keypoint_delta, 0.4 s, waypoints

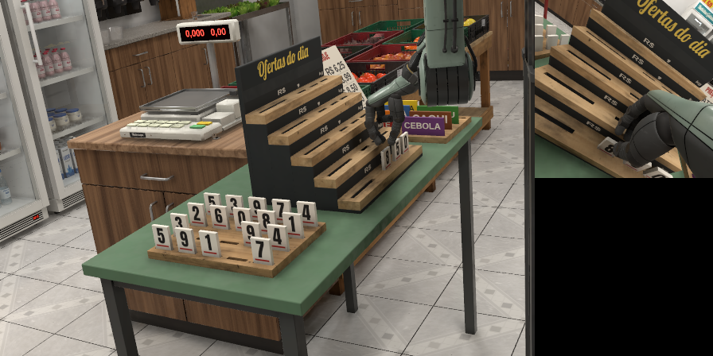R 238 502 1690, -5 100 0, -83 -4 55, 12, tips 20 41 149, 31 72 150, 8 71 150, -13 48 78. Base. Camera 1391, -4 32 95, 99 13 0

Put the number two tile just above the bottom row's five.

R499495500509500494492500506t500493500i500506500m500507500r500500502
